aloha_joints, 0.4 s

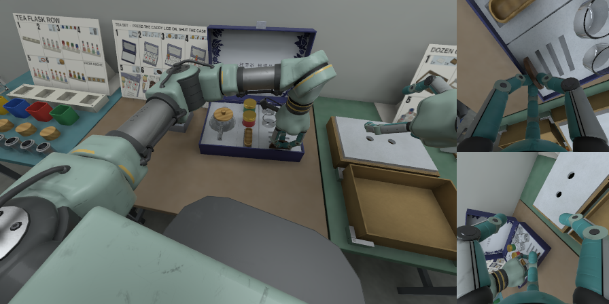R joints 122 56 -110 137 -147 80 61, 514 -210 248, 77 13 -63, -62 -8 -78, 95, tips 0 -56 147, 49 28 147, -48 28 147. L joints 83 12 -79 92 -144 125 50, 502 4 79, 6 2 -100, 96 26 6, 5, tips 0 15 147, 7 -4 146, -7 -4 145. Torso joints 289. Base. Head 22 52. Camera 95 26 516, 56 23 -79, 37 -93 0
[1.441, 0.210, -1.372, 1.607, -2.522, 2.181, 0.866, 0.03, 0.000, 0.015, 0.147, 0.007, -0.004, 0.146, -0.007, -0.004, 0.145, 2.137, 0.976, -1.922, 2.399, -2.558, 1.394, 1.060, 0.67, 0.000, -0.056, 0.147, 0.049, 0.028, 0.147, -0.048, 0.028, 0.147, 0.289, 0.000, 0.000, 0.000, 0.380, 0.915]

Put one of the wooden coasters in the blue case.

[1.441, 0.209, -1.372, 1.606, -2.521, 2.180, 0.867, 0.05, 0.000, 0.017, 0.147, 0.008, -0.004, 0.146, -0.008, -0.004, 0.146, 2.137, 0.976, -1.922, 2.398, -2.558, 1.394, 1.059, 0.67, 0.000, -0.056, 0.147, 0.048, 0.028, 0.147, -0.048, 0.028, 0.147, 0.289, 0.000, 0.000, 0.000, 0.382, 0.914]
